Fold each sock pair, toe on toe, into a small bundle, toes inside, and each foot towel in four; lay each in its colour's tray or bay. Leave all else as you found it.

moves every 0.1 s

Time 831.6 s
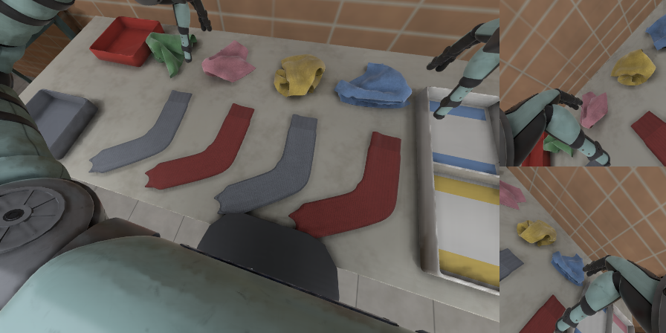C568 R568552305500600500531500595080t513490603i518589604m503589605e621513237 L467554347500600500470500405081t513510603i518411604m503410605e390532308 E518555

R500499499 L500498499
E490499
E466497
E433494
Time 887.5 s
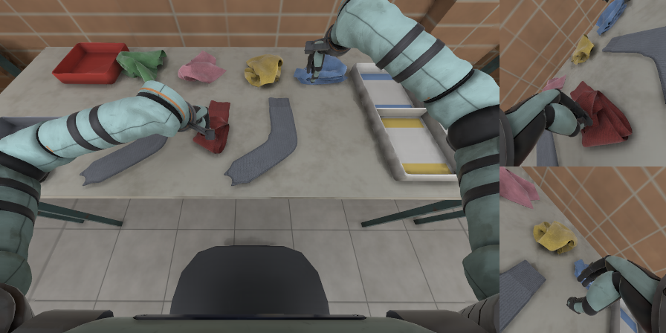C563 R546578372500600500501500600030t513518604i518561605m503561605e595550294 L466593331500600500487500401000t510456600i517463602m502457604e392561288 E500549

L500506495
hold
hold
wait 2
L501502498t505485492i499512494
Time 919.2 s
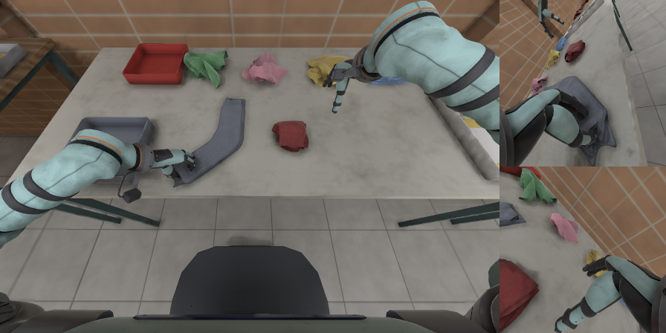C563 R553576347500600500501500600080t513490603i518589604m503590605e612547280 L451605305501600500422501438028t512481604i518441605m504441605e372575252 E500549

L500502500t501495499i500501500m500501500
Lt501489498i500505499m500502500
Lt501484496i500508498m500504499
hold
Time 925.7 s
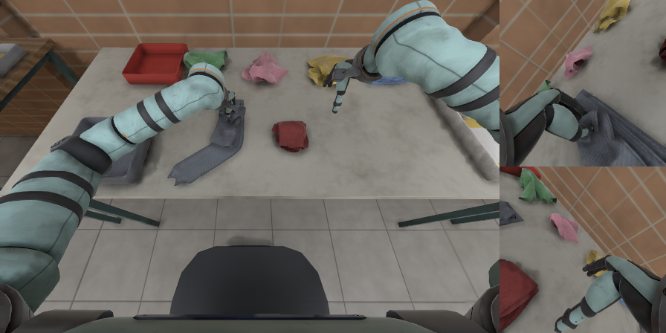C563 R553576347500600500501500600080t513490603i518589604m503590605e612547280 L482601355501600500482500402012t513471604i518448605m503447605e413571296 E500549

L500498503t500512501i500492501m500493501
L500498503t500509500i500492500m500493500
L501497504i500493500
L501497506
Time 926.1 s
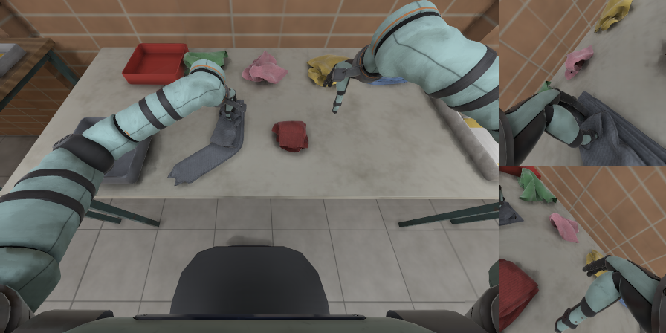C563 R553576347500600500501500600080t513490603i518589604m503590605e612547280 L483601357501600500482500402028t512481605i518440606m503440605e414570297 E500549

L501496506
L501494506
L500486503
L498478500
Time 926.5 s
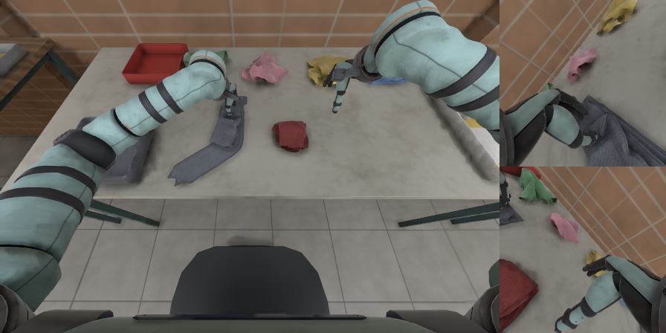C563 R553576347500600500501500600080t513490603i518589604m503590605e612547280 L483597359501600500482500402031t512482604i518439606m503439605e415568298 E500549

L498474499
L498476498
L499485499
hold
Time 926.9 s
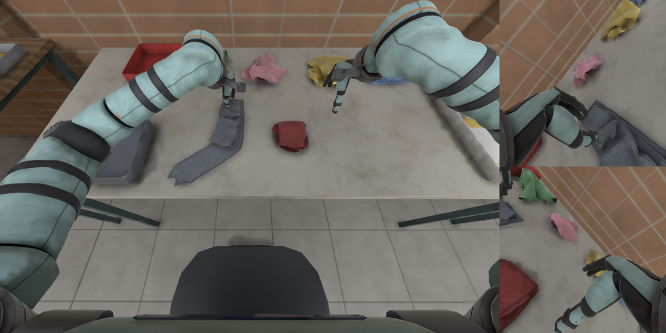C563 R553576347500600500501500600080t513490603i518589604m503590605e612547280 L483589360501600500482500402031t512482604i518439606m503439605e415564300 E500549

L499498499
hold
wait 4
L499498498
hold
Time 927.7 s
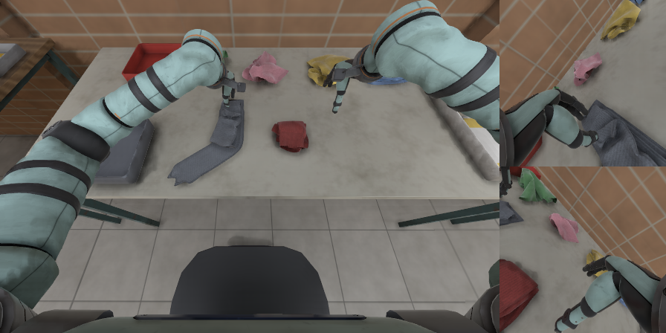C563 R553576347500600500501500600080t513490603i518589604m503590605e612547280 L482589359501600500482500402031t512482604i518439606m503439605e415564300 E500549

hold
L499499499
L493499491500503500500i500501500
L483500475500509500500
L478501463500513500500m500501500
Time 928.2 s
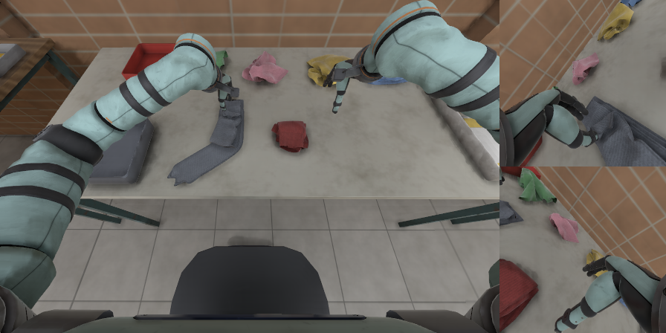C563 R553576347500600500501500600080t513490603i518589604m503590605e612547279 L479590354500600500475501403030t512482604i518439606m503439605e409565297 E500549

L477503460500515500500
L477504459499515500500t500499500
L476504458499515500500
L476503458499515500500i500501500e466504470
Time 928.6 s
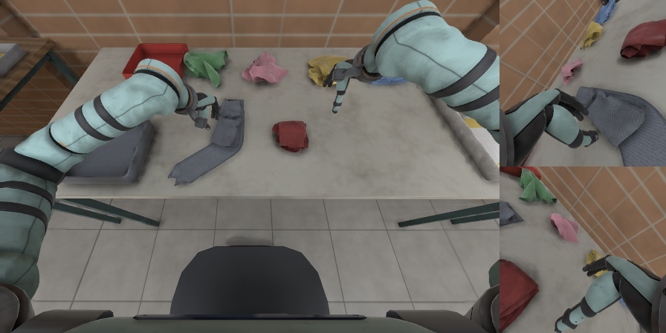C563 R553576347500600500501500600080t513490603i518589604m503590605e612547280 L469592337501600501454501411029t512482604i518440606m503440605e392567286 E500549

L475503460499515500500
L475503461499515500500t500499500m500501500
L475502460499515501500
L476501459499515501500
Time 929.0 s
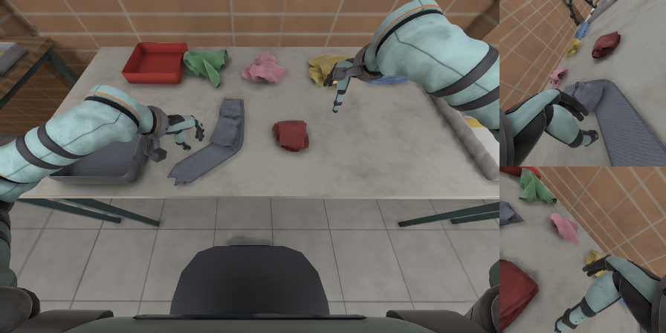C563 R553575347500600500501500600080t513490603i518589604m503590605e613547280 L457593320500600501436501423028t513481604i518441606m503441605e377565270 E500549

L477499458499515500500
L481503465499512500500e480489463
L487512477499507500500
L491518486499504500500
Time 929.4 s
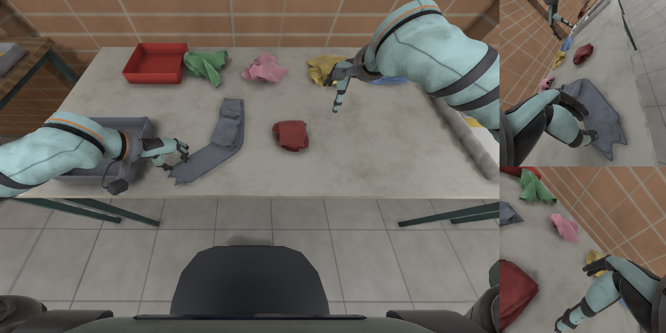C563 R553575347500600500501500600080t513490603i518589604m503590605e613547280 L450595306500600501424501435027t513481604i518441606m503441605e368560254 E500549

L492518489
L494515491499501500500
L497510495
L500507498
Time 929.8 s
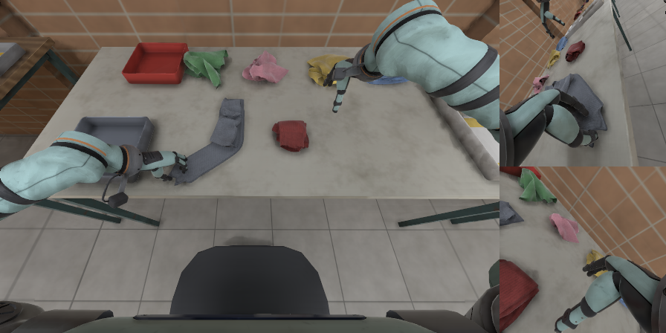C563 R553575347500600500501500600080t513490603i518589604m503590605e613547280 L446603302501600500422501437027t513481604i518441606m503441605e367563248 E500549

L500507500
L500505500
hold
L499502499
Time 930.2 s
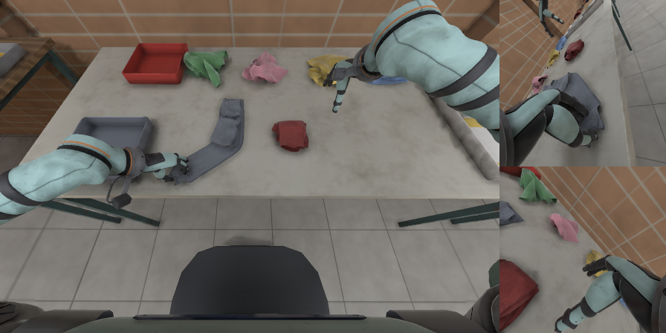C563 R553575347500600500501500600080t513490603i518589604m503590605e612547280 L446605303501600500422501437027t513481604i518441605m503441605e367564248 E500549

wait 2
Lt500499500i500501500
L500502499t500495499i500504499m500501500
L500502500t500498500i500502500
Lt500497500i500502500
Lt501492498i500505499m500502500
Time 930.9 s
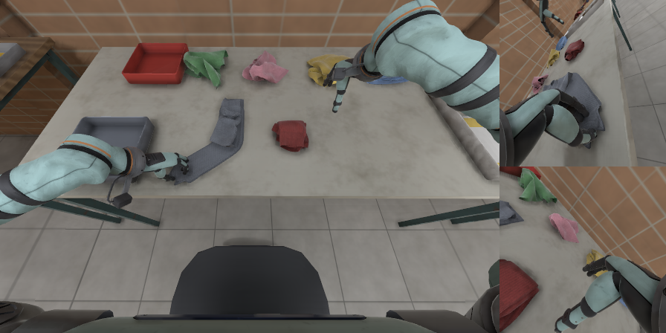C563 R553575347500600500501500600080t513490603i518589604m503590605e612547280 L447605303501600500422501437022t513478604i518444605m503443604e367564248 E500549

Lt500499500i500500501m500499501
Lt500496499i500503500m500501500
L500502499t499504501i500498501m500499501
Lt500497499i500502499m500501500
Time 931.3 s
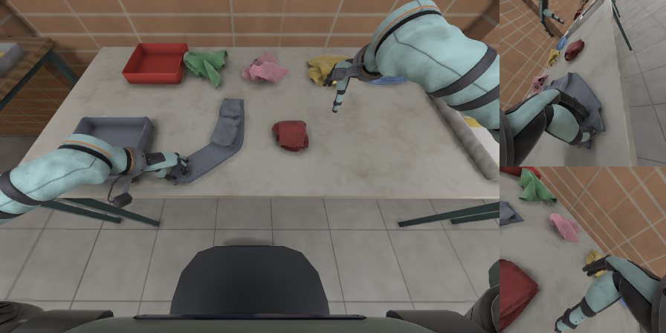C563 R553575347500600500501500600080t513490603i518589604m503590605e612547280 L447605303501600500422501437017t513474603i518446605m503444604e367565249 E500549

Lt501491498i500506499m500503500
Lt501486496i500508498m500504499
hold
Lt501492498i500505499m500503500
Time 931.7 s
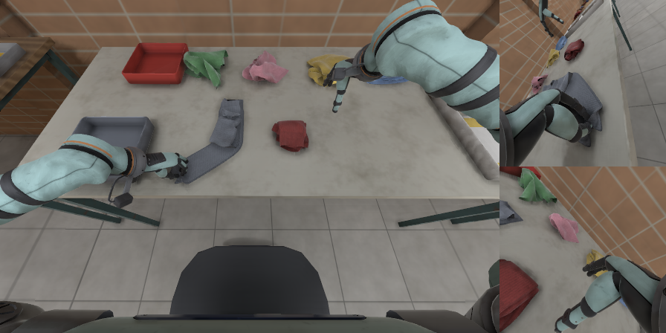C563 R553575347500600500501500600080t513490603i518589604m503590605e612547280 L447605303501600500422501437002t514464601i518452603m503449603e367565248 E500549

L500500499
Li499504499m500502500
L500501499t501494498i499506499m500502500
L501501500t501493498m500502500
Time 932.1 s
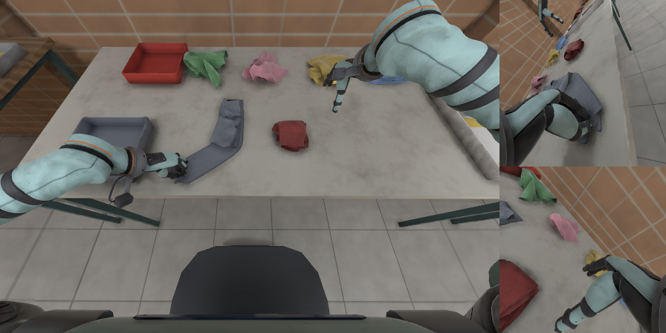C563 R553575347500600500501500600080t513490603i518589604m503590605e612547280 L447605303501600500422501437000t513464602i517453604m503451603e367565249 E500549

Li500506498m500502500
Lt501491497i500506498m500502500
L500501500i500506498m500502500
L501501500
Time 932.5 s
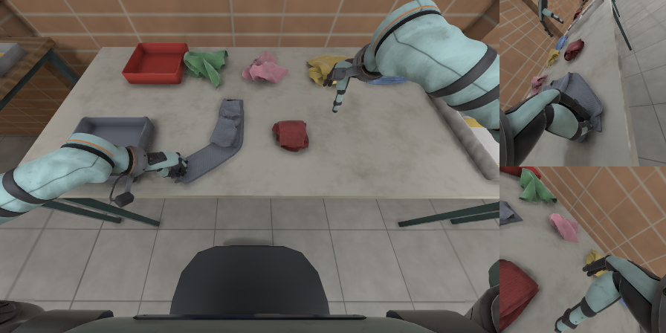C563 R553575347500600500501500600080t513490603i518589604m503590605e612547280 L447605303501600500422501437000t513465602i517454604m503453603e367565249 E500549

Li500507498m500502500
Lt501490496
L501500500
L502492500t501489496
L503483500i499507497m500502499
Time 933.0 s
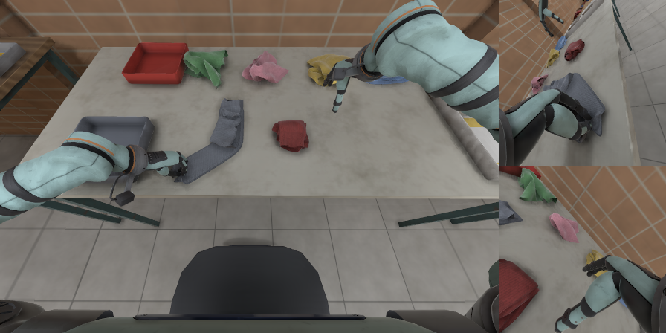C563 R553575347500600500501500600080t513490603i518589604m503590605e613547280 L448604304501600500422500437000t513461601i518456604m503454604e368564250 E500549

L503479501
L502480501
L501487500
Lt501504503i500501501m500501502
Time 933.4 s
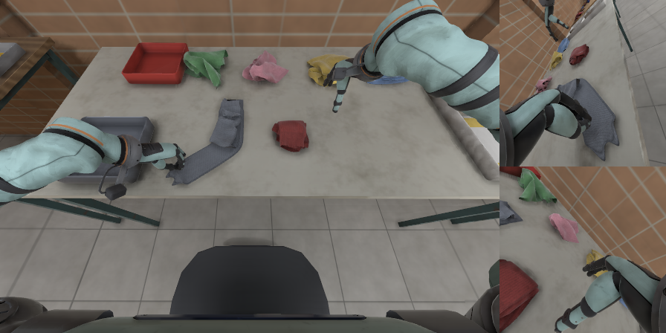C563 R553575347500600500501500600080t513490603i518589604m503590605e612547280 L449597304501600500422500437000t512460601i518455604m503455603e367559253 E500549

L500498499
Li500502501m500502502
Li500502500m501500500
Lt501493498i499506498m501503499
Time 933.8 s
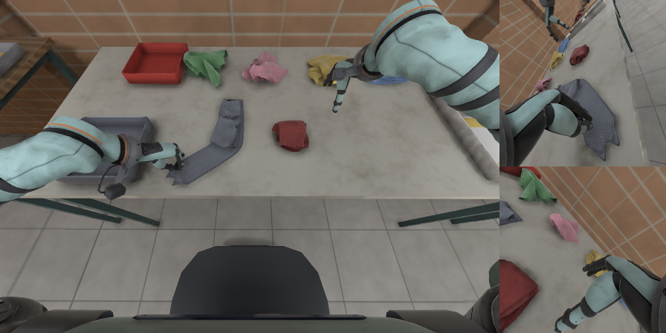C563 R553575347500600500501500600080t513490603i518589604m503590605e613547280 L449597304501600500422500437000t512464604i518455606m503456606e367559253 E500549

L501499499t502487495i499510496m500505498
Lt502485494i499511495m500506497
hold
hold
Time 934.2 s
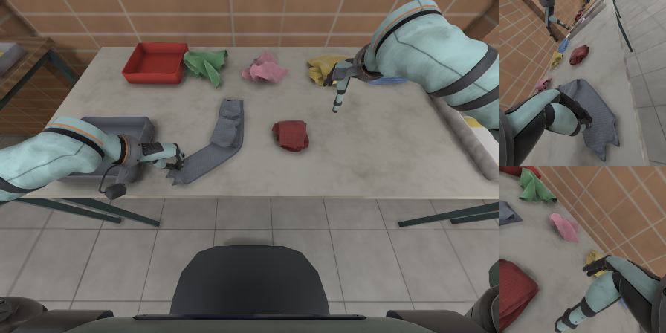C563 R553575347500600500501500600080t513490603i518589604m503590605e613547280 L449597304501600500422500437000t511461603i518457605m503458605e367559253 E500549

L500501499501500500500t503489495i499508496m500503498
L500504499501500499500t502496498i499504498m500500499
L499505499501500499500t501509501i500494500m500492501
L499505499501500499500t501507502i500497501m500496501e501510495
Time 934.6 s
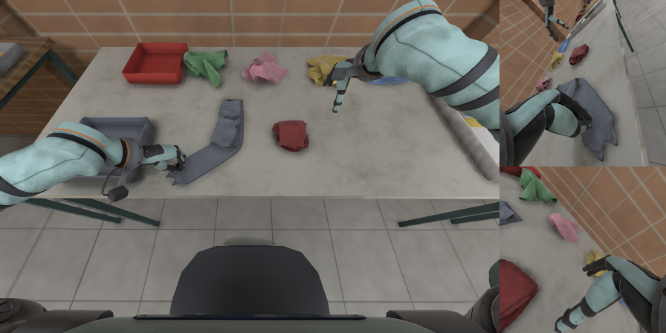C563 R553575347500600500501500600080t513490603i518589604m503590605e613547280 L449599304502600501422502437000t512464603i518454605m503454605e367561252 E500549

L500504499501500499500t501511502i500492501m500492501
L501504500501500499500t501505500i500497500m500497500
L501504500502500499500t500508500i500493500m500493500
L500505499501500499500t500509500i500491500m500491500
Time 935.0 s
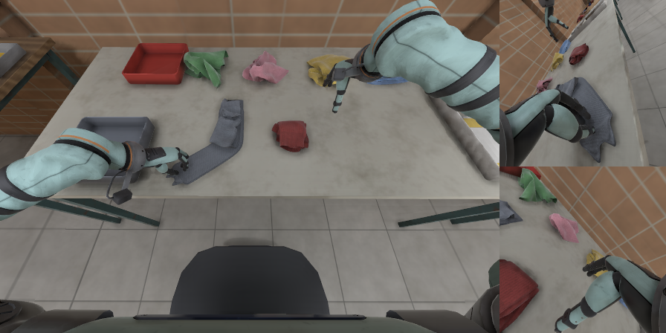C563 R553575347500600500501500600080t513490603i518589604m503590605e612547280 L449602305504600503422505438013t513473604i518448605m503447605e368565250 E500549

L500506498
L500507499
L500507500
L500506499
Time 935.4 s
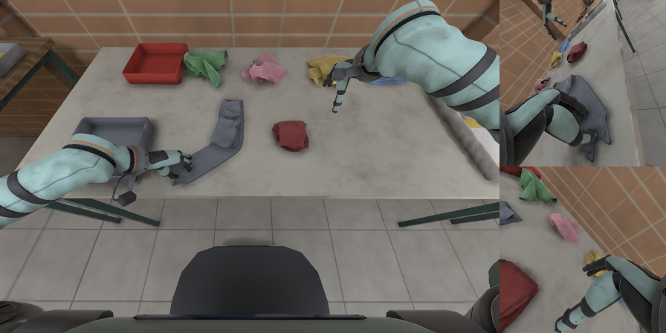C563 R553575347500600500501500600080t513490603i518589604m503590605e613547280 L449605305504600503422505438026t513479605i518441606m503441605e368567249 E500549

L500503499t500501500
Lt500499500i500502500m500502500
L500503500501500499500t501495499i500504499
L500502500t501491498i500506498m500503499
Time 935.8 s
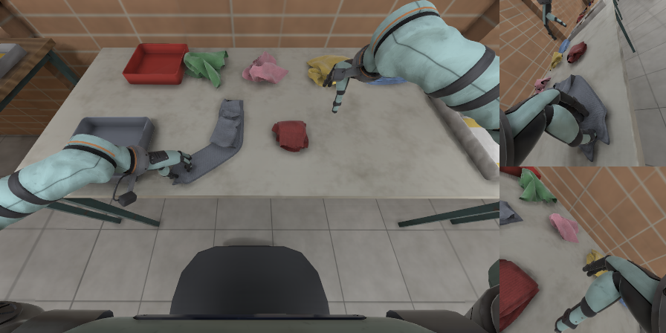C563 R553576347500600500501500600080t513490603i518589604m503590605e612547281 L449605305504600503422505438022t512477604i518444605m503443605e368568249 E500549

Lt501489498i500506498
Lt501493499i500504499
hold
L501500499500500500500t500501500
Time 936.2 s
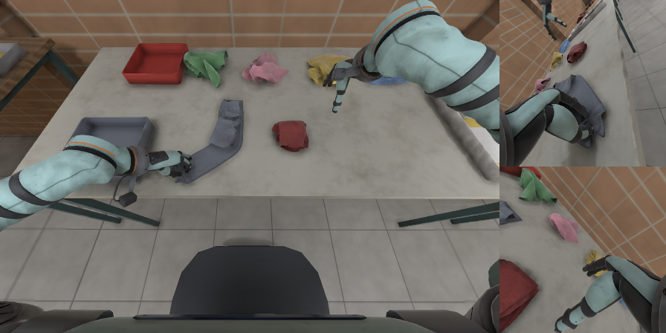C563 R553575347500600500501500600080t513490603i518589604m503590605e612547280 L449605305504600503422506438010t513469602i518448604m503444604e368568249 E500549

Lt500503501i500499501
L500500499t500499500i500502500m500502500
Lt501496499i500504499
Lt501492497i500506498m500504499
L501500500t501492497i500506498
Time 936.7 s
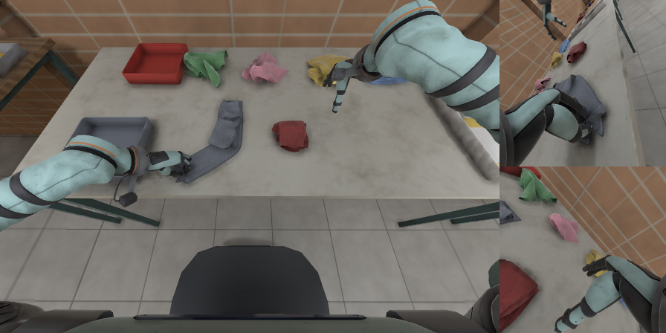C563 R553575347500600500501500600080t513490603i518589604m503590605e612547280 L449606305504600503422505438003t513465601i518451603m503448603e368568249 E500549

L501499500t501493498m500503500
L501499500
L501499500i499505499
Lt501494498i499506499m500502500
Lt501493498
